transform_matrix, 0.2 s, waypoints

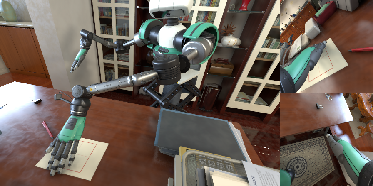R 514 -307 112, -34 6 -94, 92 -18 -34, 30, tips 55 104 75, 27 144 96, 5 153 102, -18 145 97, -39 120 89. L 697 223 -11, 0 0 -100, -68 -73 0, 29, tips 56 -104 74, 26 -142 100, 4 -154 102, -17 -145 97, -40 -123 85. Camera 658 632 446, -46 -73 -51, -86 51 5
right matrix: 0.184 0.923 -0.337 0.514 0.983 -0.175 0.057 -0.307 -0.006 -0.341 -0.940 0.112; gripper: 0.030; thumb: 0.055 0.104 0.075; index: 0.027 0.144 0.096; middle: 0.005 0.153 0.102; ring: -0.018 0.145 0.097; little: -0.039 0.120 0.089
left matrix: 0.732 -0.681 0.002 0.697 -0.681 -0.732 -0.002 0.223 0.003 0.000 -1.000 -0.011; gripper: 0.029; thumb: 0.056 -0.104 0.074; index: 0.026 -0.142 0.100; middle: 0.004 -0.154 0.102; ring: -0.017 -0.145 0.097; little: -0.040 -0.123 0.085

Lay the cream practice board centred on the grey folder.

right matrix: 0.185 0.923 -0.338 0.514 0.983 -0.175 0.058 -0.307 -0.006 -0.343 -0.939 0.111; index: 0.027 0.143 0.097; middle: 0.005 0.153 0.103; little: -0.040 0.123 0.085
left matrix: 0.736 -0.676 0.034 0.704 -0.677 -0.735 0.026 0.234 0.007 -0.042 -0.999 -0.028; index: 0.027 -0.144 0.096
